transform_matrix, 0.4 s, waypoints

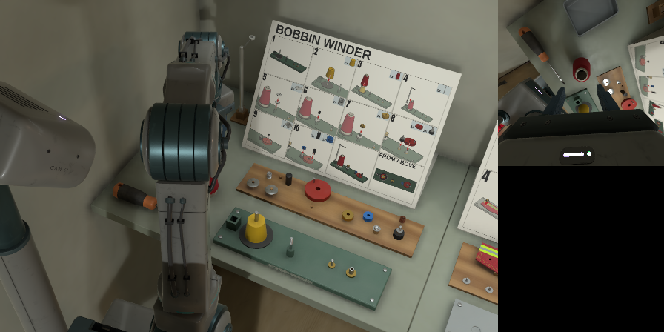R 437 112 158, -1 0 -100, 86 -51 0, 60. Base. Camera -419 -249 1046, 66 21 -72, 31 -95 1
matrix: 0.513 0.858 -0.007 0.437 0.858 -0.513 -0.004 0.112 -0.007 -0.004 -1.000 0.158; gripper: 0.060
base: 0.000 0.000 0.000

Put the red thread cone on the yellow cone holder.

matrix: 0.521 0.854 -0.001 0.449 0.854 -0.521 0.003 0.128 0.002 -0.002 -1.000 0.143
